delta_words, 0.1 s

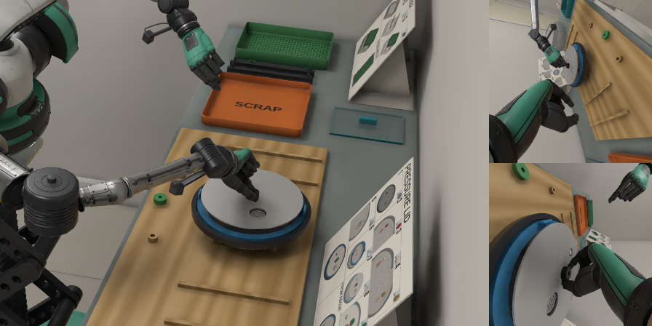R 78 1030 1465, 62 78 10, -15 -1 99, 12, tips 15 28 124, 15 65 125, 7 45 63, -10 42 56, -22 42 51. L -12 934 1782, 64 77 2, -2 0 100, 7, tips 15 -31 124, 15 -63 125, 7 -43 74, -10 -40 66, -21 -39 59. Base. Camera 1149, 3 55 84, 100 -6 0

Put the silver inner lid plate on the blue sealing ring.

R left 1 down 4 tipaway 0 close 12t501518495i503483494m500500500r500500500l501499501 L right 0 open 1t500500500i500500500m500500500r500500500l500500500
